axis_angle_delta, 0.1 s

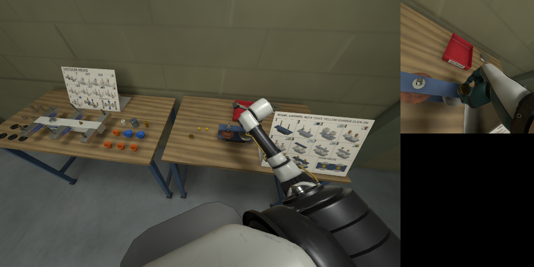R 444 -482 139, 0 0 -100, 66 -75 0, 15, tips 15 26 124, 15 66 126, 7 45 63, -10 43 56, -22 42 51. Base. Head -22 50. Camera 63 -35 692, 59 -24 -77, -37 -93 0

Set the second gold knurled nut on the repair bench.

position: 0.0 0.0 0.3; rotation: 0.18 -0.98 0.09 0.1; gripper: 0.0; thumb: 0.1 0.8 -0.2; index: 0.2 -1.0 -0.3; middle: 0.0 -0.1 0.0; ring: 0.0 0.1 0.0; little: 0.1 -0.1 0.1
base: 0.0 0.0 0.0
